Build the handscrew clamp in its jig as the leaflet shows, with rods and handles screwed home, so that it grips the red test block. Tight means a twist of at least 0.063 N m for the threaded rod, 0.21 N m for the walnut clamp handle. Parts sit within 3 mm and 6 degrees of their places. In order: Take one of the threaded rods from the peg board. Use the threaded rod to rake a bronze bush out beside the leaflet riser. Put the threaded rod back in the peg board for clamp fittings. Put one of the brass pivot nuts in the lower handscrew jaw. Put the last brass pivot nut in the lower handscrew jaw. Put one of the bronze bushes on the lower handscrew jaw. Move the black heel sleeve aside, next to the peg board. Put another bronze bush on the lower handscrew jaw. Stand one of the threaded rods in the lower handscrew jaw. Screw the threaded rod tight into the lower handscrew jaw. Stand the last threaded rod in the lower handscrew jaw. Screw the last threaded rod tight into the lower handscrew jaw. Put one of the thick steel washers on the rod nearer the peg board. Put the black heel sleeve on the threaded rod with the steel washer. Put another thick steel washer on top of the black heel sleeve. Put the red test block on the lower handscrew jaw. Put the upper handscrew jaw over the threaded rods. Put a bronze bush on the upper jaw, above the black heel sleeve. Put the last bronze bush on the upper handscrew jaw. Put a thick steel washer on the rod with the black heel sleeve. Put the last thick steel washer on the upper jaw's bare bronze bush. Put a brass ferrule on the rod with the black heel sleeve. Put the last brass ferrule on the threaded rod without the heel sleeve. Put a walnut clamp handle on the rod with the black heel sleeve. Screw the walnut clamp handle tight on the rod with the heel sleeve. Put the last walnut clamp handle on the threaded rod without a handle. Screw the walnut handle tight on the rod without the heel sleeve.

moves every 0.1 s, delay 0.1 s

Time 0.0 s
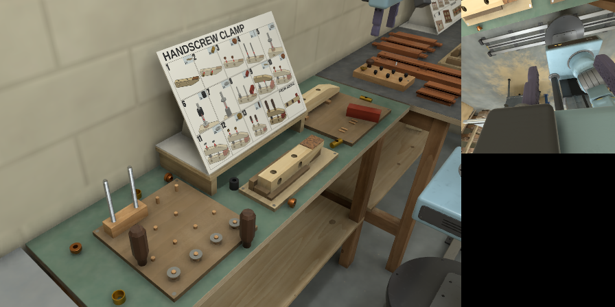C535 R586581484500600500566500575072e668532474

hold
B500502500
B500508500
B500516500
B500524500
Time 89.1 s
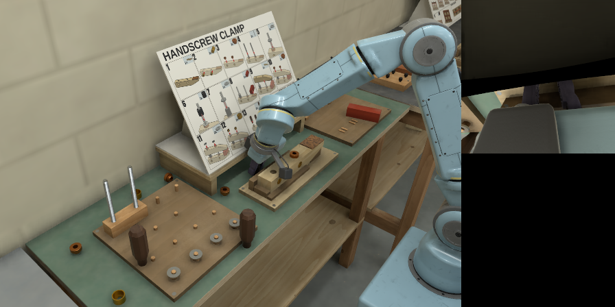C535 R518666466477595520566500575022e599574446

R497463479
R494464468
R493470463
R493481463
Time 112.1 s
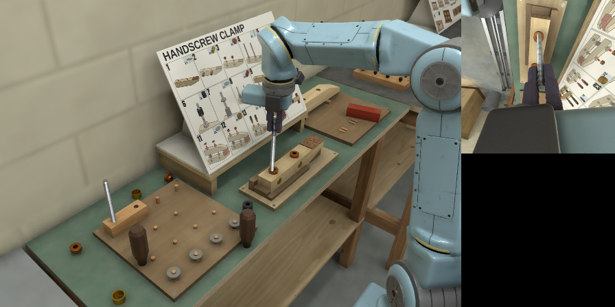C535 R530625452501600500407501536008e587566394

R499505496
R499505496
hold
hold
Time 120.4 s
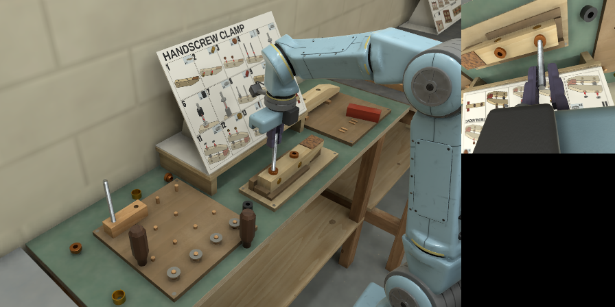C535 R530634452498600503429500429013e583565389

R501501501
R502500502500497500500
R500500503500481500500
R498500502500462500500
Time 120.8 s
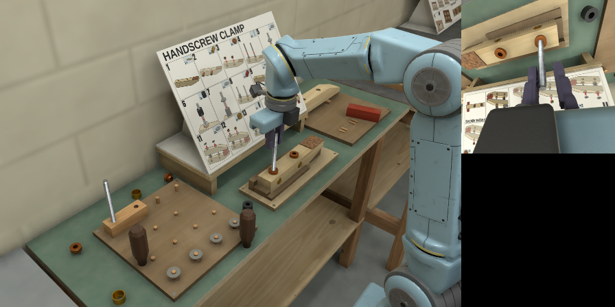C535 R531634453498600503430500428020e583565389

R496500501499454500500
R496500501499452500500e501502508
R496500500500451500500
R497500499500451500500
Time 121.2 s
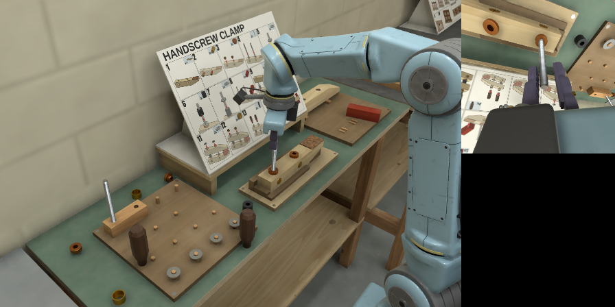C535 R529634453497600500488500401020e583566392

R496500497500450500500
R497501498500450500500
R497500497500449500500
R497500496500450499500
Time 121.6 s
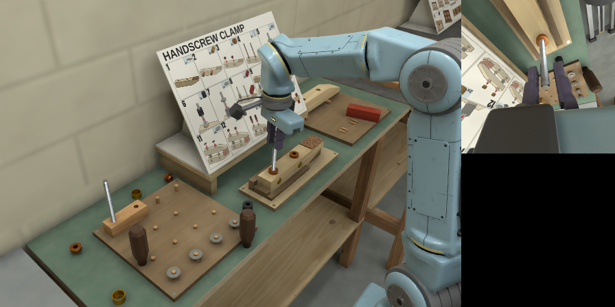C535 R528634453498600499560500420020e583566393

R499500496500450499500
R500500496500450500500
R501500496500450501500
R501500495501449500500
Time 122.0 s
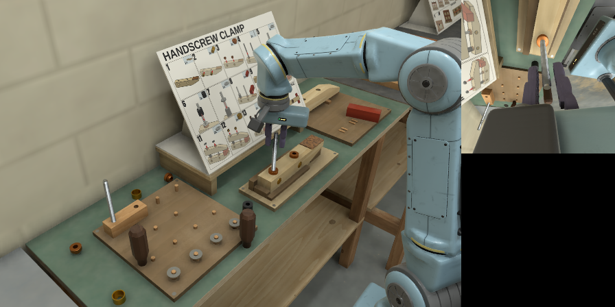C535 R527634451500600498600500493020e583566393

R502500496501449500500
R502500497500449500500
R503500498500450500500e505499500
R503500498500452500500
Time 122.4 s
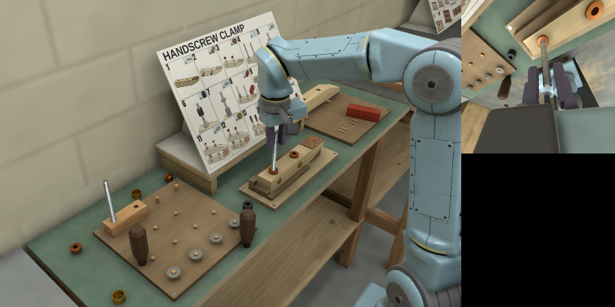C535 R528634449501600499576500565020e584566393

R504500499500452501500
R504500499500451501500
R505500500500452500500
R504500500500452500500
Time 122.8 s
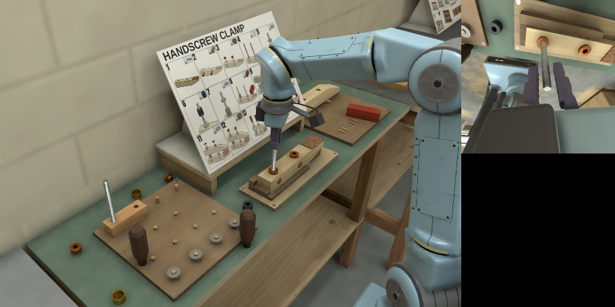C535 R530634449501600500521500598020e586565392

R503500501500452501500
R503500502499451501500
R503500503499451500500
R502500503500451500500
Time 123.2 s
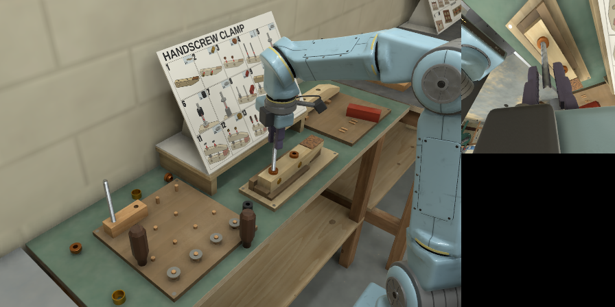C535 R531634449501600500450500587020e586565391

R502500503500451501500
R502500504499452501497e505501507
R499500503499465500500
R497500503500485500482
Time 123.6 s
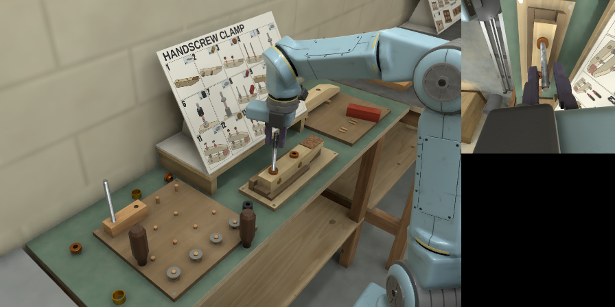C535 R532634451500600500403500524017e588566394

R496500500
R498500500500500500500
hold
hold
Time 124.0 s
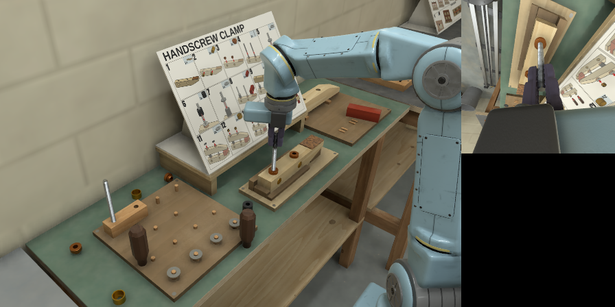C535 R531634451500600500401500517008e588566395

R500500499500513500500
R500500498500533500500
R500500497500545500500
R499500497500548499500
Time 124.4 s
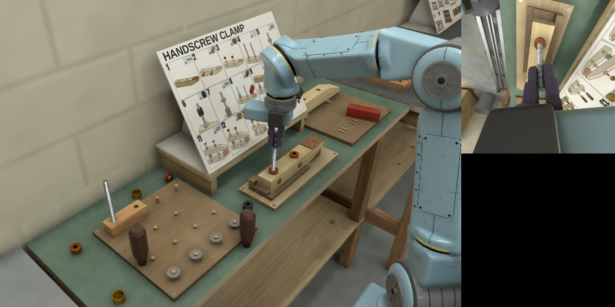C535 R531634451500600500408500540008e588566394

R499500498500548499500
R498500498500548500500
R498500498500548499500
R498500498500548499500
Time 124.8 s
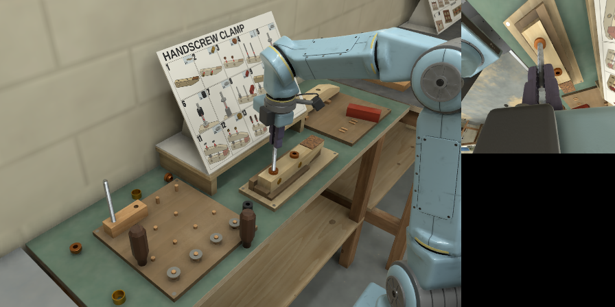C535 R531634450499600500459499591008e587565392

R498500498500549500500
R498500498499548500500
R497500499499548499500
R497500499499548499500
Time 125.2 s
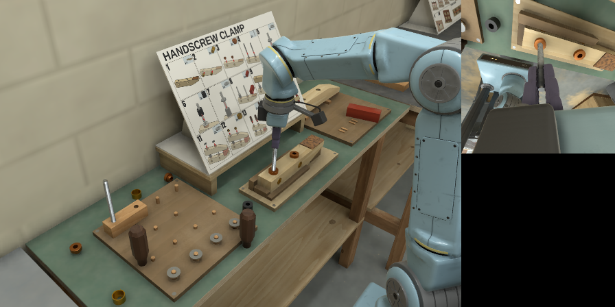C535 R530635450499600501531500595008e586565392

R498500499499549500500
R498500500499549500500
R497500500499548500500
R498500500499548500500
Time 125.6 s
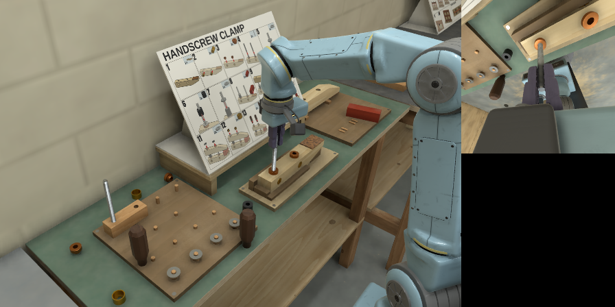C535 R529635450500600501587500549008e584566392

R498500500499549500500
R498500501499549500500
R499500501499550500500
R499500501499551501500
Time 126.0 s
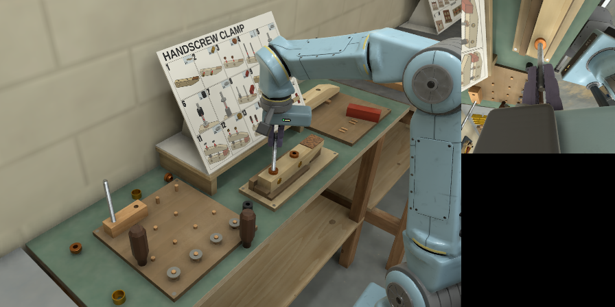C535 R529635451501600501595499469008e583566392

R500500501499551501500
R500500501499550501500
R500500501500550501500
R500500500500550500500
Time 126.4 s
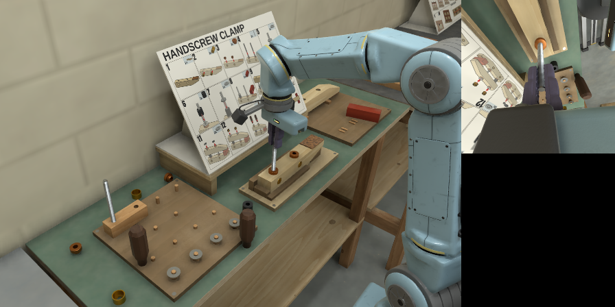C535 R529635452500600500546500411008e582566392

R500500500500551500500
R501500500500550501500
R501500500500550501500
R501500499500549501500
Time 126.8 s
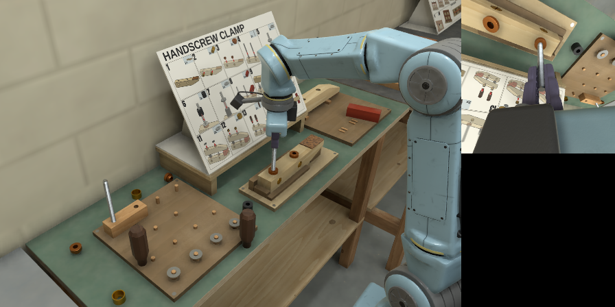C535 R530635452501600500480500402008e582566391

R501500499500542500500
R500500499500524500500
hold
hold
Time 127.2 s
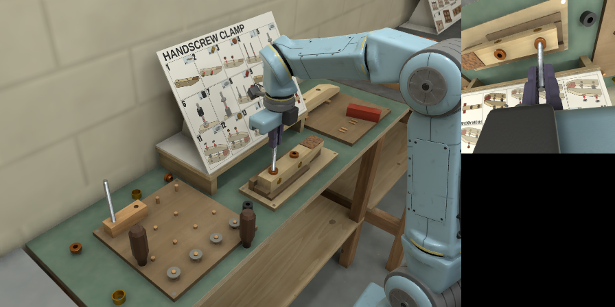C535 R530635452501600500430500429008e582566390

R499500500500500501514
R499500500500500501505
hold
R499499500500499500500
hold
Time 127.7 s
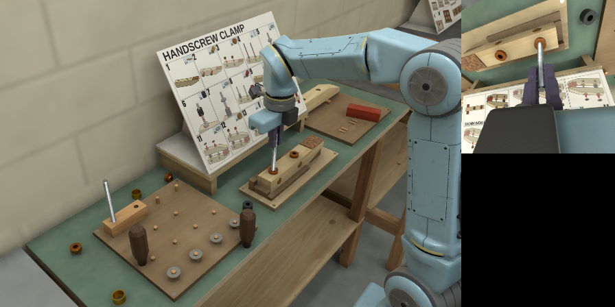C535 R530635452501600500429500430013e582566390

hold
R500500499500500501507
R501500500
R502500502500499500500
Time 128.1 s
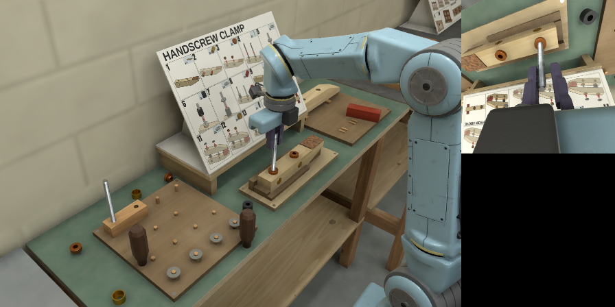C535 R531635452500600500429500430020e582566390

R500500504500484500500
R498500503500464500500e502501506
R497500501500453500500
R497500501500450500500
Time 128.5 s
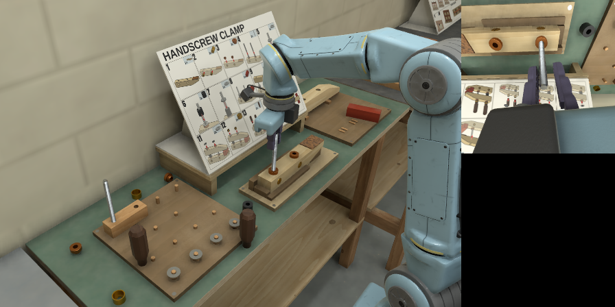C535 R530635453500600500467500406020e583566392

R495500500500449500500
R496500500500450500500
R497500499500450500500
R496500497500450500500
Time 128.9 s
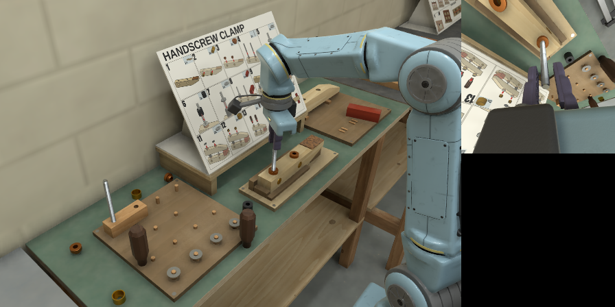C535 R529635453500600500534500406020e582566393

R497500497500450500500
R498500496500450500500
R499501496500450500500
R499500496500450499500
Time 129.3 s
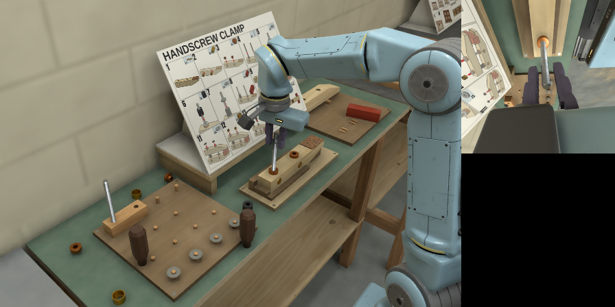C535 R527635451500600500594501465020e583566393

R500500496500451499500
R500500496500450500500
R502500496500451500500
R502500497500451500500e505500501
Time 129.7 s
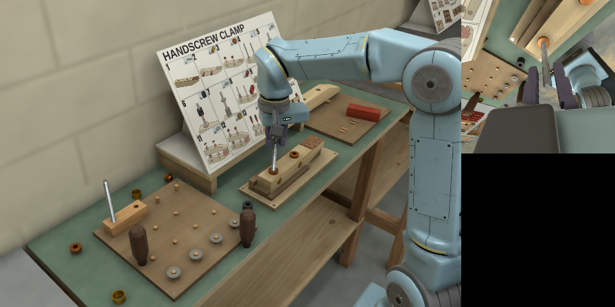C535 R527635450500600500595500530020e583566392

R502500497500452500500
R504500498499452500500
R503500497499451500500
R504500499500453500500
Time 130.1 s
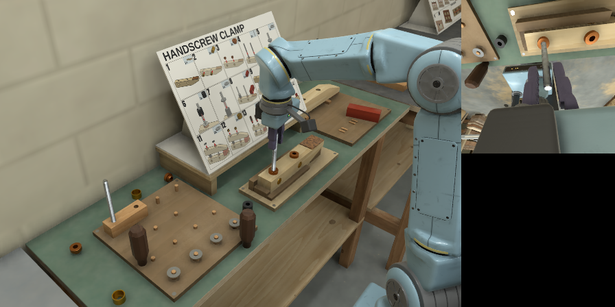C535 R529635449500600500550500587020e585566392

R504500500500452500500
R504500501500451501500
R504500501500453501500
R504499501500452500500
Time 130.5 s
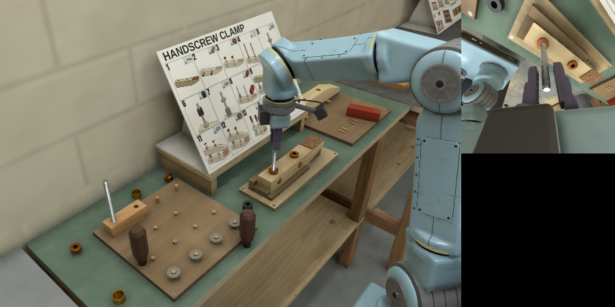C535 R530635449500600500479500598020e586565391

R503500502500452500500
R502501503500452500500
R502500504500452500500
R501500504499451500500
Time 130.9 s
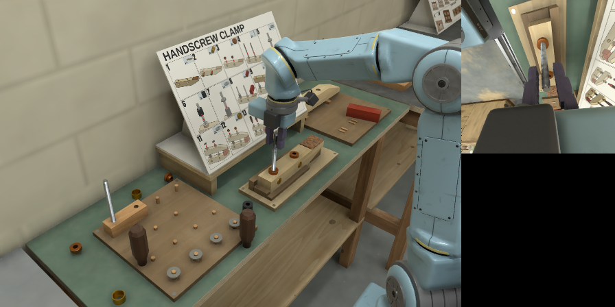C535 R532635450500600500419500559020e587565391

R500500503499463500497e504501507
R497500502500483500507
R497500502500496500490
R498500500500499500483
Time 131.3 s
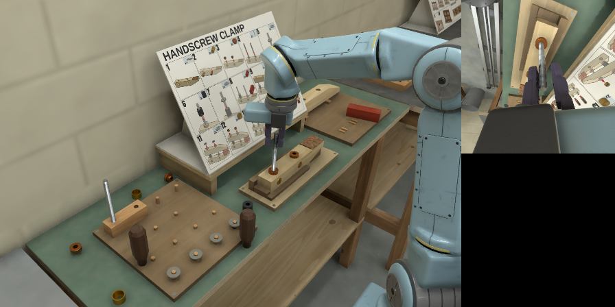C535 R531635451500600500402500519014e588566394

hold
hold
hold
hold
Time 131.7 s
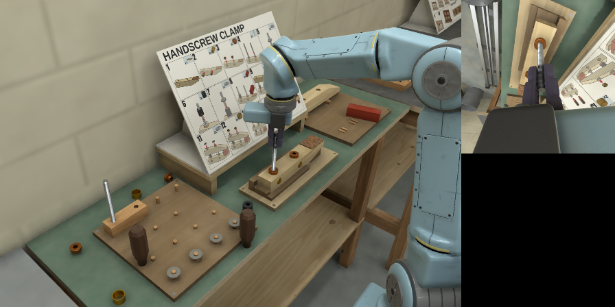C535 R531635451500600500402500519008e588566394

R500500499500511500500
R500500499500531500500
R499500498500544500500
R499500498500548500500
